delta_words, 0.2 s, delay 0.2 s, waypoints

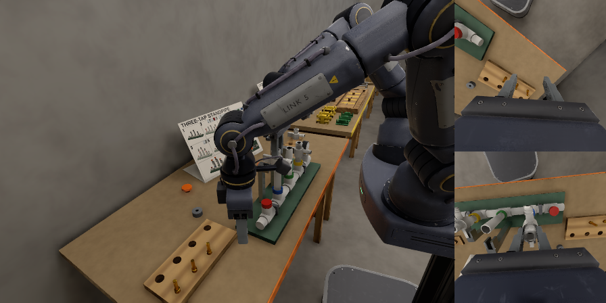R 134 379 718, 0 100 0, -56 0 -83, 25. L -1 388 397, 0 100 0, -4 0 -100, 55. Base. Camera 628, -4 45 89, 100 9 0

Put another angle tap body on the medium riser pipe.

R right 2 down 6 tipright 1 close 9 L right 0 tipaway 0 B500499500
